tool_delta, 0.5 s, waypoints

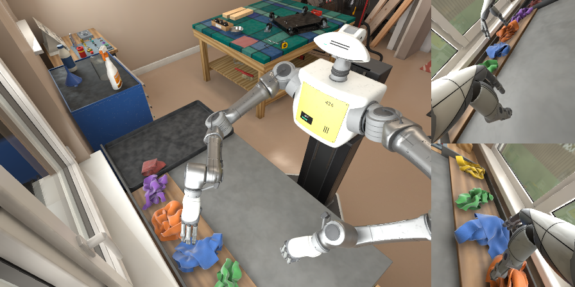R -149 941 456, -9 100 -3, -16 -4 -99, 104, tips 9 -9 133, 25 111 135, 7 112 135, -11 111 131. L 221 979 352, 0 100 0, 100 0 2, 23, tips 14 -23 134, 17 -79 136, 7 -47 80, -11 -44 72. Base. Camera 1061, -5 72 70, 100 7 0

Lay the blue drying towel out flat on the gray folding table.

R479520524502504520465t504521501i500485500m500479500r500477500 L500500500500500500501t500500500i500500500m500500500r499500499 B500500500
